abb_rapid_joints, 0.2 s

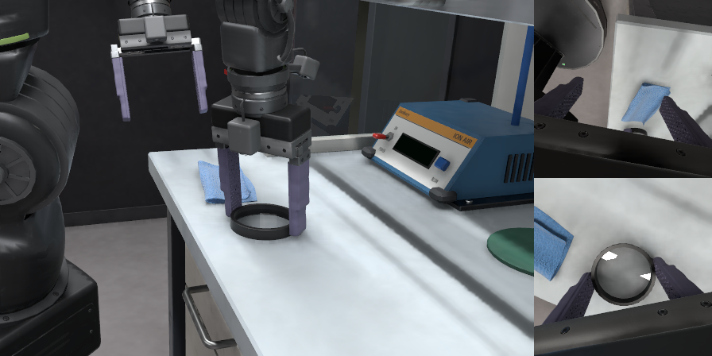R joints 53 -19 33 140 -10 41 -8, 338 -318 16, 14 -2 -99, -12 -99 0, 84. L joints -15 42 13 75 -1 78 -111, 488 -66 89, -28 -34 -90, 64 -76 9, 110. Torso joints 515. Camera -310 -621 316, 86 40 -33, 43 -90 4
T_ROB_R: MoveAbsJ [53.3,-18.6,32.8,139.9,-10.1,41.0,-8.4], vmax, fine, tool0;
T_ROB_R: g_MoveTo 84.2;
T_ROB_L: MoveAbsJ [-15.1,41.7,13.5,75.3,-1.1,78.2,-111.4], vmax, fine, tool0;
T_ROB_L: g_MoveTo 110.0;
Set_torso [515.1];

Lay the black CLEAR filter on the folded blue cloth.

T_ROB_R: MoveAbsJ [52.4,-19.7,32.5,139.1,-9.2,42.9,-8.8], vmax, fine, tool0;
T_ROB_R: g_MoveTo 74.0;
T_ROB_L: MoveAbsJ [-15.1,41.7,13.5,75.3,-1.0,78.1,-111.4], vmax, fine, tool0;
